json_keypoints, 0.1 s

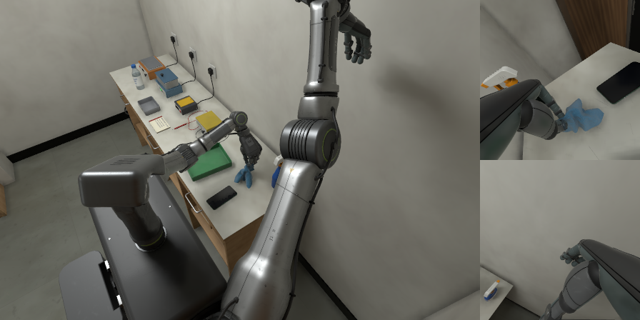R 699 122 1627, 0 0 -100, 100 0 0, 114, tips 18 -13 147, 25 124 148, 5 125 149, -15 125 145, -33 123 122. L 617 447 949, -1 7 -100, -5 100 7, 0, tips 18 -47 148, 19 -65 150, 7 -52 87, -12 -48 77, -25 -46 70. Camera 76 -340 2038, 35 57 -74, 83 -56 -3
{"right": {"points": [699.5, 121.9, 1747.5, 632.2, 121.7, 1627.6, 766.4, 121.7, 1627.4], "thumb": [17.7, -12.7, 147.0], "index": [25.1, 124.1, 148.4], "middle": [4.7, 124.6, 149.1], "ring": [-14.9, 125.1, 144.7], "little": [-33.4, 123.0, 122.4]}, "left": {"points": [618.7, 438.6, 1068.8, 616.6, 457.2, 949.8, 617.5, 437.2, 948.4], "thumb": [17.5, -46.7, 148.2], "index": [19.2, -65.4, 149.6], "middle": [7.1, -51.9, 87.0], "ring": [-11.8, -48.3, 77.1], "little": [-25.3, -46.3, 70.1]}}

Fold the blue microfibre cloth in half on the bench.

{"right": {"points": [699.7, 122.1, 1747.2, 632.4, 121.8, 1627.4, 766.6, 121.9, 1627.1], "thumb": [17.7, -12.6, 147.0]}, "left": {"points": [635.2, 443.1, 1061.2, 634.2, 460.2, 942.0, 634.3, 440.2, 940.8], "thumb": [17.9, -48.7, 147.5], "index": [19.4, -63.7, 148.9], "middle": [7.1, -52.0, 86.3], "little": [-25.0, -46.4, 70.3]}}
